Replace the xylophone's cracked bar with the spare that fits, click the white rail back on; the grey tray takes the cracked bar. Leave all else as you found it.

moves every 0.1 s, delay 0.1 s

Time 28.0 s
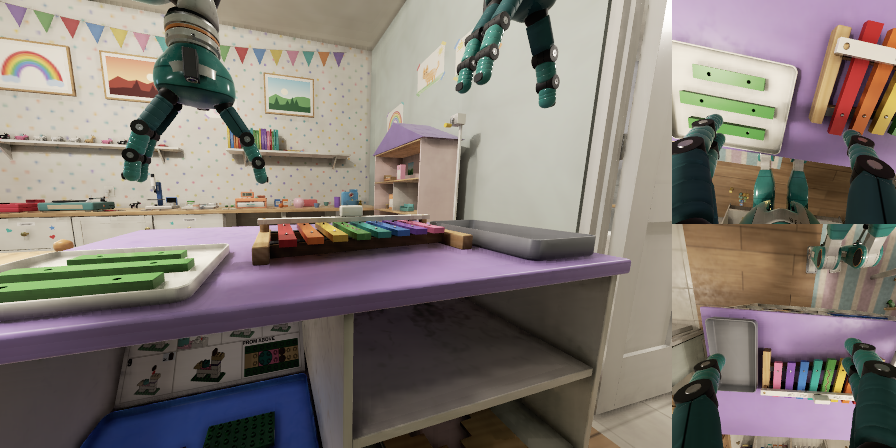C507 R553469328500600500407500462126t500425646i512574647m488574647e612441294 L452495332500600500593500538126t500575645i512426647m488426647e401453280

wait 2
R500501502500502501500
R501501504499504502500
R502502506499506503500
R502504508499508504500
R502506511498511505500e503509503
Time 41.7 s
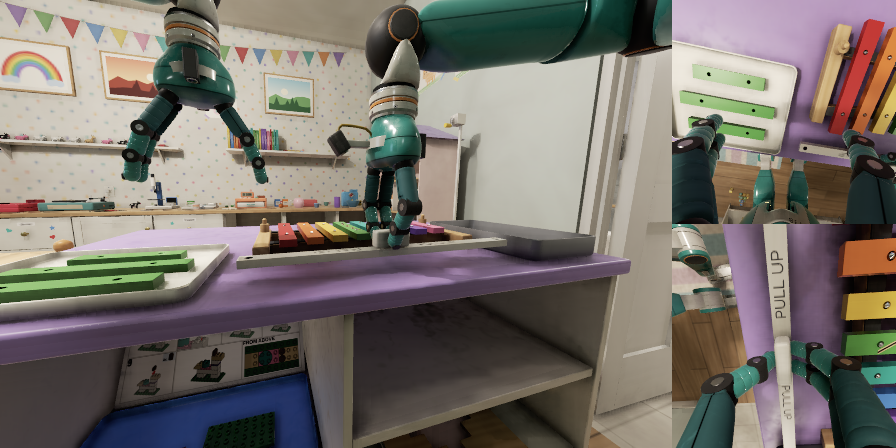C507 R515517328500600500475500597009t500486645i512512647m488513646e589450323 L452495332500600500593500538126t500575645i512426647m488426647e401453280

R500506500
R500503500
R500502500
R500502500
R501502500
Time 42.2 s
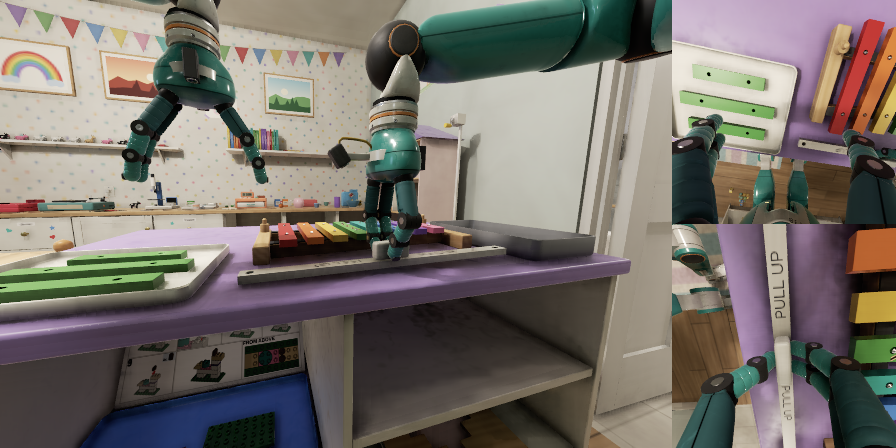C507 R515520328500600500475500597009t500486645i512512647m488513646e589452323 L452495332500600500593500538126t500575645i512426647m488426647e401453280

R501502500
R501502500
hold
hold
R500500500
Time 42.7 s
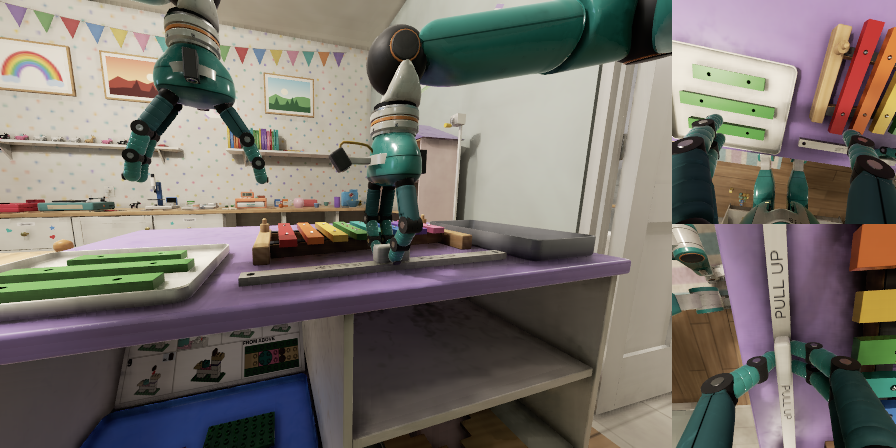C507 R515521328500600500475500597009t500486645i512512647m488513646e589452323 L452495332500600500593500538126t500575645i512426647m488426647e401453280

hold
Rt500519491i500485493m500485493
Rt500507497i500495498m500495498
Rt500499500i500501500m500501500
Rt500498500i500502500m500502500
Rt500497500i500503500m500503500
Rt500496500i500504500m500504500
Rt500488500i500512500m500511500
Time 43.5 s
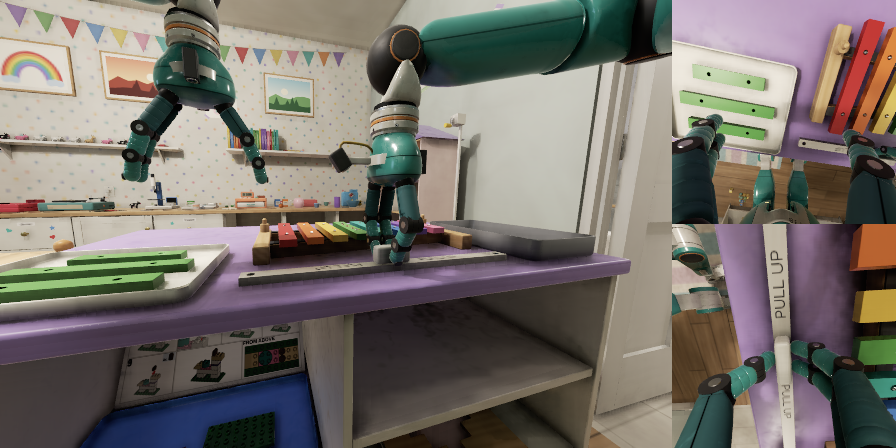C507 R515521328500600500475500597016t500482645i512515647m488516647e589452323 L452495332500600500593500538126t500575645i512426647m488426647e401453280

Rt500490500
Rt500494500i500508499
hold
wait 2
R500499500t500496500i500504500m500504500
R500497500t500491500i500509500m500509500
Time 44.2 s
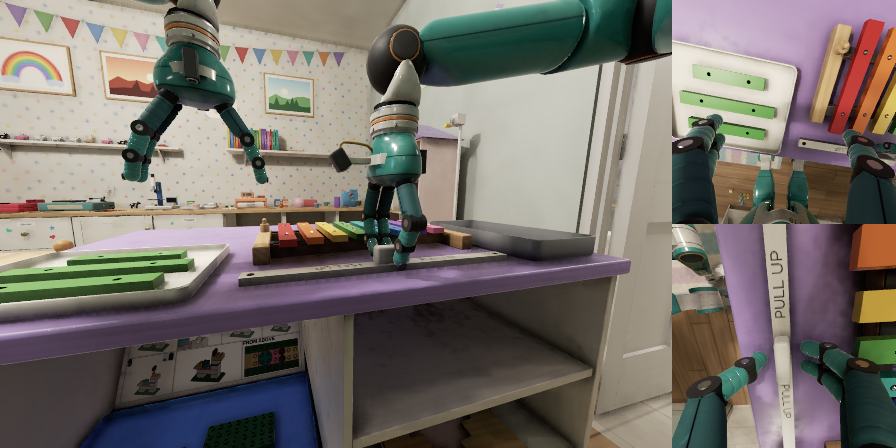C507 R515521328500600500475500597036t500473646i512526646m488526647e589452323 L452495332500600500593500538126t500575645i512426647m488426647e401453280

R500494501
R500492501
R500489500
R500487499t500496500i500504500m500504500
R500485500t500488500i500512500m500512500
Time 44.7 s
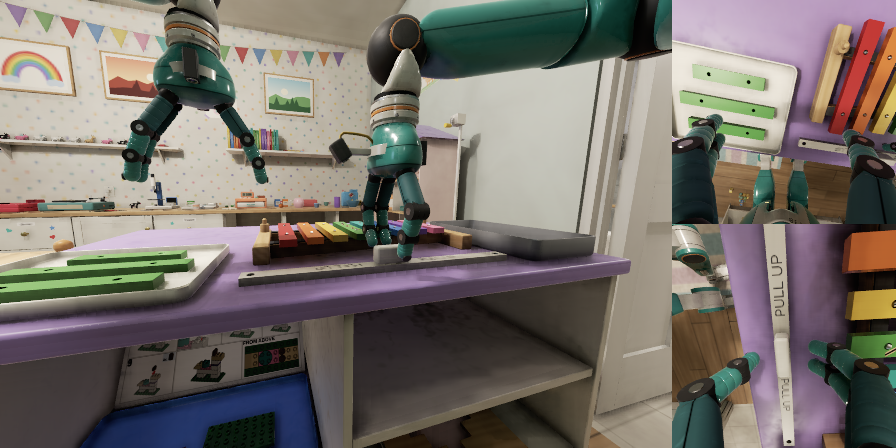C507 R515518328500600500475500597053t500464646i512535646m488534647e590451323 L452495332500600500593500538126t500575645i512426647m488426647e401453280

R499484501t500481500i500520500m500520500
R498484504t500475500i500524500m500525500e498491498
R497485507t500473500i500527500m500527500
R496488510t500478499i500519500
R495492513t500488500m500511500
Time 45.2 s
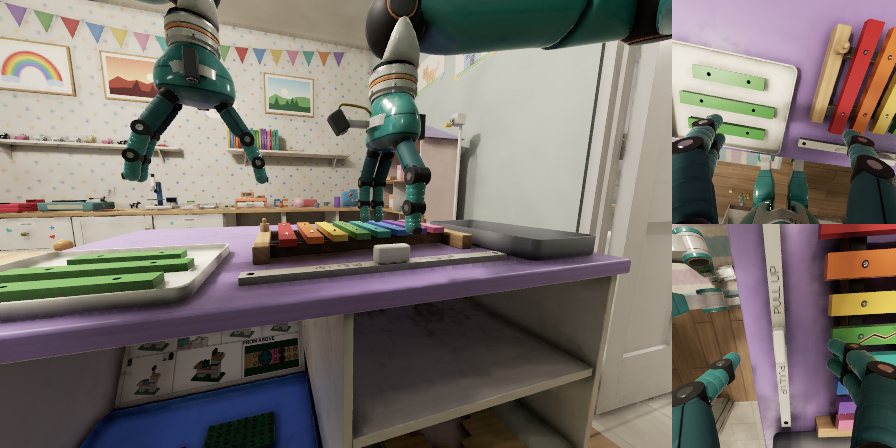C507 R515509330500600500475500597105t500438646i512560647m488561647e589447322 L452495332500600500593500538126t500575645i512426647m488426647e401453280

R494496515t500495500i500506500m500506500
R493498517t500498500m500503500
R493498517i500502500
R493499517
R494500517
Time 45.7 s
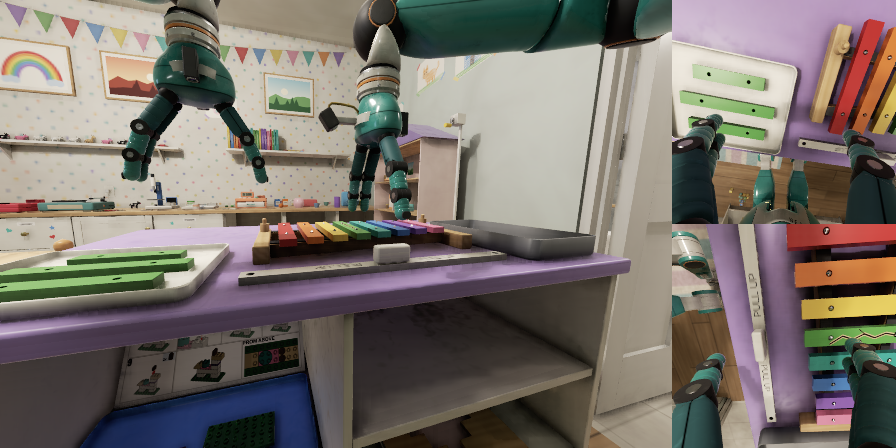C507 R512507337500600500475500597126t500425646i512574647m488574647e585447324 L452495332500600500593500538126t500575645i512426647m488426647e401453280

R495501517
R495500517
R495500517
R494501517
R494502516
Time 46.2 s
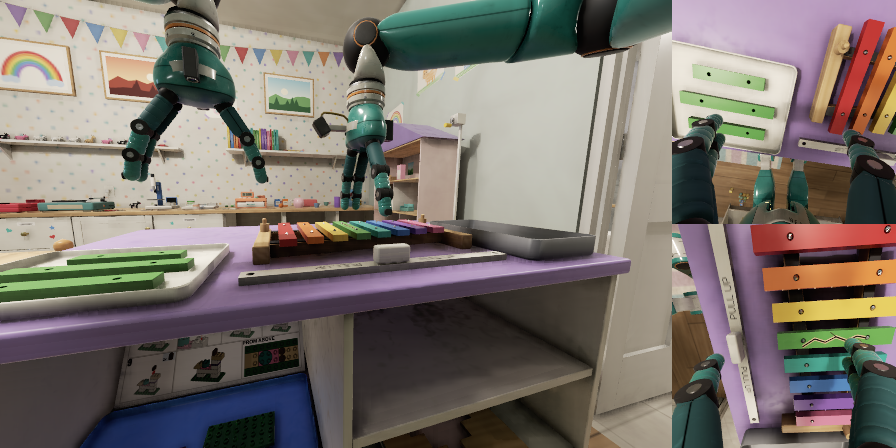C507 R509507347500600500475501597126t500424645i512574647m488574647e580448327 L452495332500600500593500538126t500575645i512426647m488426647e401453280

R495501516
R496500515
R496499515e493498502
R495499516
R494500515
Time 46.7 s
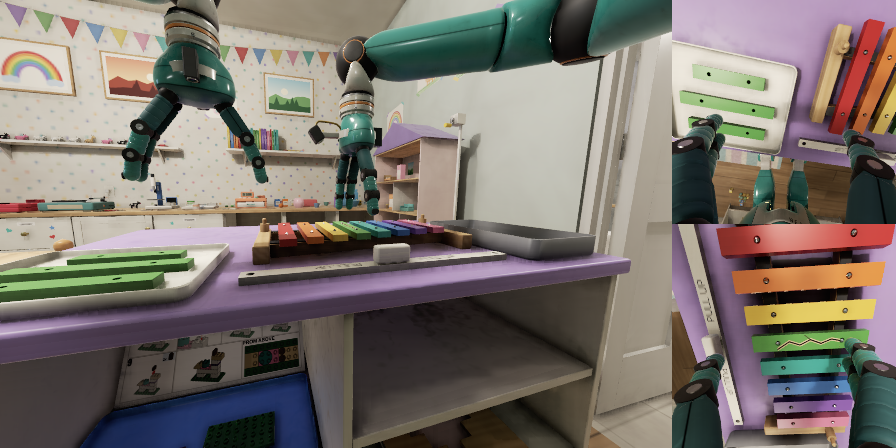C507 R506507355500600500475500597126t500424645i512574647m488574647e575449329 L452495332500600500593500538126t500575645i512426647m488426647e401453280

R495500514
R496500512
R497500509
R498500506
R498500503
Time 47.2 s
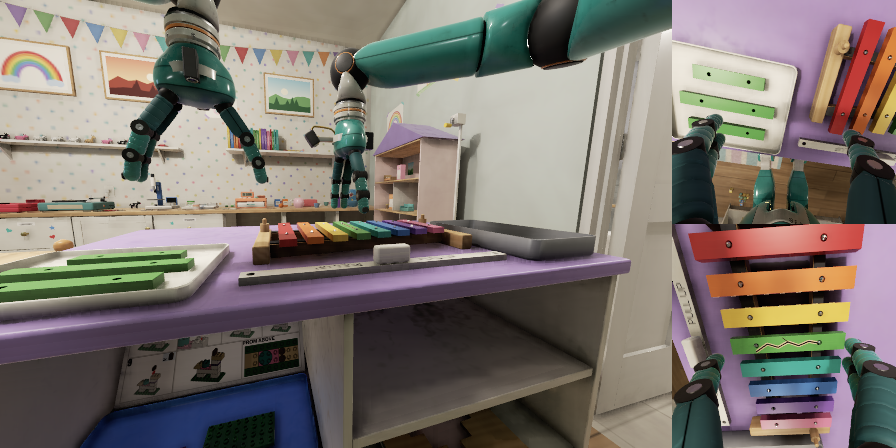C507 R503507363500600500475500597126t500424645i512574647m488574647e571450331 L452495332500600500593500538126t500575645i512426647m488426647e401453280

R499500502
R500500501500499500500
hold
hold
hold
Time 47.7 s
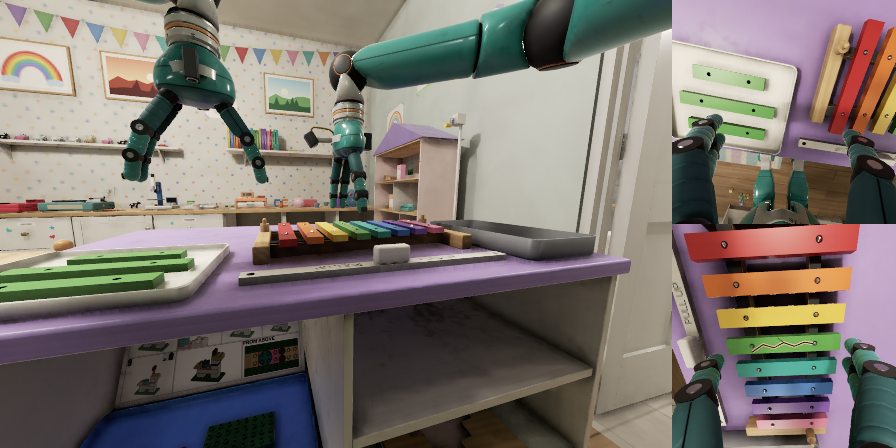C507 R503507364500600500474500597126t500424645i512574647m488574647e570450331 L452495332500600500593500538126t500575645i512426647m488426647e401453280

Rt500496498i500505498m500505498
Rt500487492i500515492m500514492
Rt500478485i500523486m500523486
Rt500477482i500524484m500524484
Rm500517487
Ri500509493
hold
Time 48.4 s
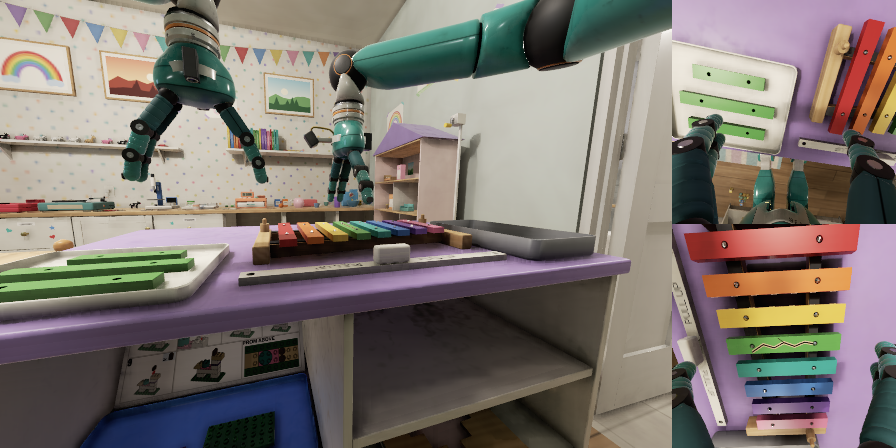C507 R503507364500600500474500597126t500403630i512597633m488597634e570450331 L452495332500600500593500538126t500575645i512426647m488426647e401453280

hold
R500502500
R500503500m500503498
R500506500
R500508499
